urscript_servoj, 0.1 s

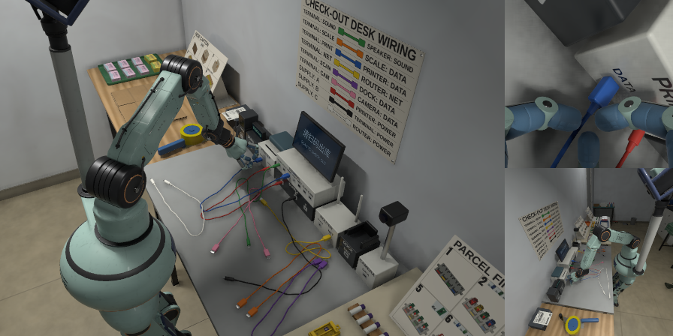R joints -36 55 99 78 -29 22, 556 280 36, 62 -11 -78, 23 -92 31, 14, tips 0 -15 132, 13 7 132, -13 7 133. Torso joints 322. Base. Camera -78 -919 1112, 36 68 -63, 88 -47 0
servoj([-0.6358, 0.9619, 1.7214, 1.3649, -0.5143, 0.3823])
rq_move(230)
set_thumb([0.000, -0.015, 0.132])
set_index([0.013, 0.007, 0.132])
set_middle([-0.013, 0.007, 0.133])
set_torso([0.322])
set_base([0.000, 0.000, 0.0000])

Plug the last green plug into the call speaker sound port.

servoj([-0.6550, 0.8845, 1.7895, 1.4660, -0.5442, 0.3583])
set_thumb([0.000, -0.015, 0.133])
set_middle([-0.014, 0.008, 0.133])
